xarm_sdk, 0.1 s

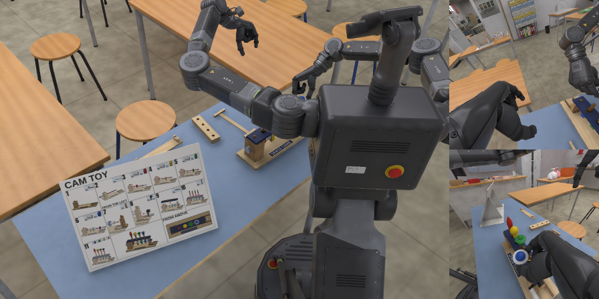R 375 133 936, -63 4 -77, 7 100 0, 6, tips 16 32 124, 15 63 125, 7 44 68, -10 41 60, -21 40 55. L 537 334 1052, -22 -26 -94, -76 64 0, 39, tips 15 -9 124, 15 -84 126, 6 -43 74, -10 -40 66, -21 -39 60. Base. Camera -810 343 1878, 70 5 -72, 6 -100 0
right.set_servo_cartesian([374.7, 132.5, 936.3, 180.0, -39.4, 176.1])
right.set_gripper_position(51)
right.move_thumb(15.6, 32.3, 124.2)
right.move_index(15.2, 62.5, 125.4)
right.move_middle(6.5, 43.8, 68.0)
right.move_ring(-9.5, 40.9, 60.3)
right.move_little(-21.4, 40.3, 54.7)
left.set_servo_cartesian([537.3, 333.6, 1052.1, 180.0, -20.1, -130.1])
left.set_gripper_position(349)
left.move_thumb(15.3, -9.2, 124.4)
left.move_index(15.2, -84.0, 125.6)
left.move_middle(5.8, -43.1, 74.3)
left.move_ring(-9.7, -40.5, 65.8)
left.move_little(-20.9, -39.4, 59.7)
base.move(0.0, 0.0, 0.0)

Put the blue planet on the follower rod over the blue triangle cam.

right.set_servo_cartesian([383.1, 171.7, 960.1, 180.1, -39.4, 179.0])
right.set_gripper_position(0)
right.move_thumb(16.1, 36.2, 123.3)
right.move_index(15.4, 59.0, 124.6)
right.move_middle(6.5, 43.8, 68.1)
right.move_ring(-9.6, 40.6, 60.2)
right.move_little(-21.2, 40.3, 54.7)
left.set_servo_cartesian([537.2, 333.7, 1052.2, 180.1, -20.1, -130.1])
left.set_gripper_position(350)
left.move_thumb(15.2, -9.1, 124.3)
left.move_index(14.6, -84.4, 125.6)
left.move_middle(5.7, -43.2, 74.4)
left.move_ring(-9.8, -40.5, 65.1)
left.move_little(-20.6, -39.4, 59.9)
base.move(0.1, 0.2, 0.0)
